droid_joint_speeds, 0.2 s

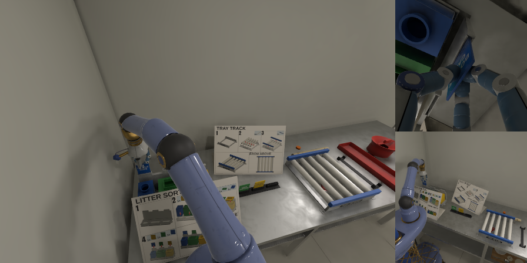R joints -23 50 7 59 -5 71 32, 595 269 216, -1 0 -100, 100 -4 -1, 0, tips 0 -9 146, 5 4 146, -5 4 145. Torso joints 590. Base. Camera 24 131 828, 77 -18 -61, -23 -97 0

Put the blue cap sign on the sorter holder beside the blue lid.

[0.00, 0.01, 0.00, 0.07, 0.00, -0.08, 0.00, 0.82, 0.000, 0.000, 0.000, 0.000, 0.000, 0.000, 0.000, 0.000, 0.000, 0.000, 0.000, 0.000, 0.00]
